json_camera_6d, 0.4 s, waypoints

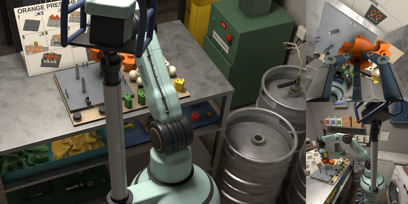R -220 -255 2061, -4 73 69, 92 -24 31, 24, tips 0 -19 147, 17 10 146, -18 11 146. Base. Camera 1444, 4 -73 -69
{"arm": {"position": [-0.220, -0.255, 2.061], "rotation": [-0.385, -0.645, 0.660, 0.922, -0.237, 0.305], "gripper": 0.024, "thumb": [0.000, -0.019, 0.147], "index": [0.017, 0.010, 0.146], "middle": [-0.018, 0.011, 0.146]}, "base": [0.000, 0.000, 0.000]}

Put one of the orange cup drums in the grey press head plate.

{"arm": {"position": [-0.223, -0.219, 2.089], "rotation": [-0.391, -0.643, 0.658, 0.919, -0.234, 0.317], "gripper": 0.009, "thumb": [0.000, -0.006, 0.141], "index": [0.003, 0.000, 0.138], "middle": [-0.003, 0.002, 0.138]}, "base": [0.000, 0.000, 0.000]}
